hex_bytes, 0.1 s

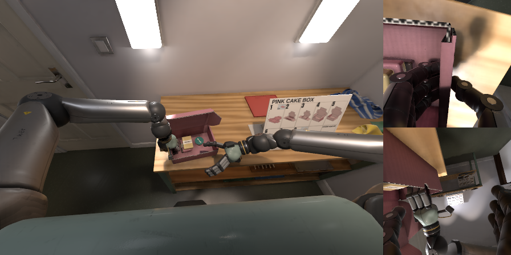R 75 558 233, -89 44 -9, 4 -13 -99, 125, tips 0 -72 145, 23 71 147, 0 71 147, -23 71 146. L -115 648 315, 3 100 8, -98 5 -21, 5, tips 0 11 145, 23 -12 146, 0 -12 146, -23 -12 146. Base. Head -4 54. Camera 1501, 0 81 59, 100 0 0

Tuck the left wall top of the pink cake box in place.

8497C67A38008008000158008008008008008008008008008008008007B981680880580586EFFF800800800800800800800811808800800800800800800800800
